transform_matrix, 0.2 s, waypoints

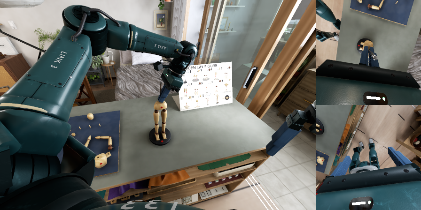R 326 -133 363, 0 0 -100, 0 -100 0, 110. L 483 258 260, -29 30 -91, 72 70 0, 4. Base. Head 31 38. Camera 103 45 570, 67 41 -62, 52 -86 0
right matrix: 1.000 -0.001 0.000 0.326 -0.001 -1.000 0.002 -0.133 0.000 -0.002 -1.000 0.363; gripper: 0.110
left matrix: -0.636 0.715 -0.290 0.483 0.650 0.699 0.298 0.258 0.415 0.001 -0.910 0.260; gripper: 0.004
base: 0.000 0.000 0.000
head: 0.545 0.671

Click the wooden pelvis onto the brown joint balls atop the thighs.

left matrix: -0.632 0.720 -0.287 0.482 0.655 0.694 0.299 0.258 0.415 0.001 -0.910 0.250; gripper: 0.000
head: 0.536 0.672
